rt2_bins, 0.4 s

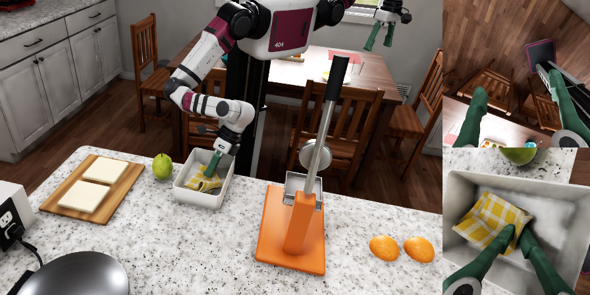R 300 -422 35, 0 -46 -89, -64 68 -35, 6. L 271 287 333, 0 0 -100, 0 -100 0, 100. Camera 967 -840 694, -67 46 -58, 53 85 6

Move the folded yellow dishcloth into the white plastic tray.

0 125 133 128 128 128 128 242 128 128 128 128 128 128 0
